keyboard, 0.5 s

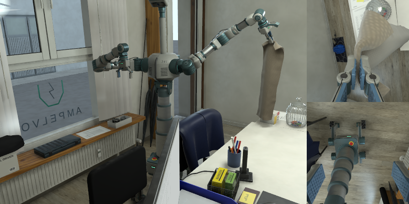R -224 365 1956, 0 100 0, -87 0 49, 96. L 838 134 1955, 55 81 21, -66 57 -50, 4. Base. Camera 1539, -1 27 96, 100 4 0

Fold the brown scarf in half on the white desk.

L> d11 f9 w14 i3 l4 x4
